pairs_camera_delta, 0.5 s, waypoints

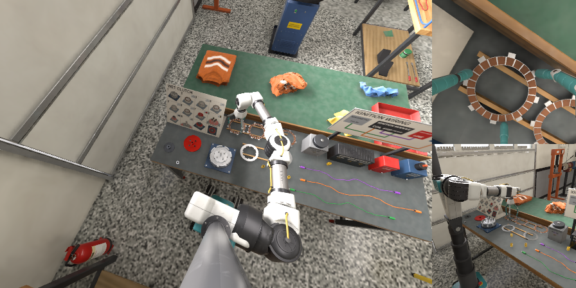R 162 -146 1228, 1 37 93, 97 23 -10, 121, tips 0 -67 200, 58 33 199, -58 34 199. Base. Camera 1116, 0 -37 -93

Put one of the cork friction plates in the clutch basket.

position x=+0 y=+4 z=+10 rotation rx=+0.1 ry=+0.0 rz=-0.1 grip=+1 thumb thumb_x=+0 thumb_y=+0 thumb_z=+0 index index_x=+0 index_y=+0 index_z=+0 middle middle_x=+0 middle_y=+0 middle_z=+0
